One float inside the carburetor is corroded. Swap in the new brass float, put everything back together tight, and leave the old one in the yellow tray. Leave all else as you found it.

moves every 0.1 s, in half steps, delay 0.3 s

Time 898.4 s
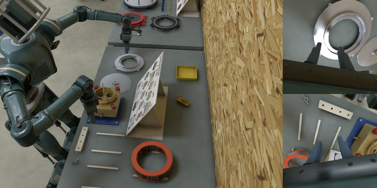C543 R439756479499600500464499593041e388714424 L473787655500598481490481402043e397722676

R493502527500538500500 L451458450512500501500
R493504527500538500505e515492509 L453458450512500501500
R493504527500536500500 L455460450510500501500
R493504527502536500500 L459462454510500499500
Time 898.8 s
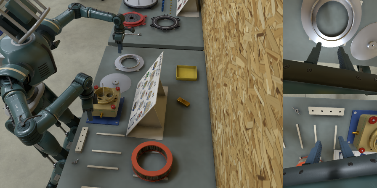C543 R437757485499600501496499600044e392714426 L461777642502600492490493401043e389718679

R492504525502538500500 L466470461508500499500
R492502525500538500500 L477478472506502501500
R493502527500536500500 L486486483504502502500
R492502525500536500503 L493494493
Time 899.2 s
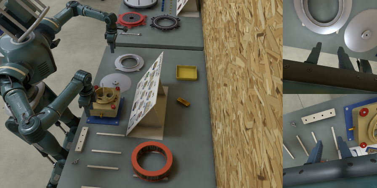C543 R436757490499600501521499598039e395713427 L453769633502600500490501400043e388715680

R492504525500538500500 L498498496
R493504527500538500495
R493504527500536502500e515492513
R492504525500536502500 Le500504500
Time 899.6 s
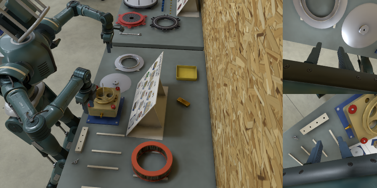C543 R434758495500600501548499588042e398713430 L449766629502600504490504401043e389715679

R492504525500538500500e515496513 L500502500
R493502527500538500500 Le500510500
R493500527500536500500
R490506525500536500500
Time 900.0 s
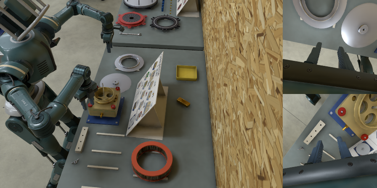C543 R432759501500600501571499571037e402713433 L449765629502600504490504401043e389714679

R493504527500536498503e515492515
R492506525500534500500
R494506525502530500497
R498512524502520500500
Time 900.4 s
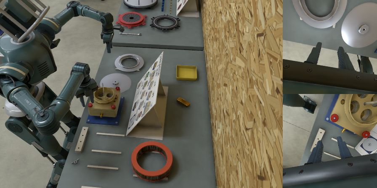C543 R430759506500600501588499548037e406713437 L449766629502600504490504401043e389715679

R500516524500510500500
R500520522500506500500
R502520522500502500500
R502520520
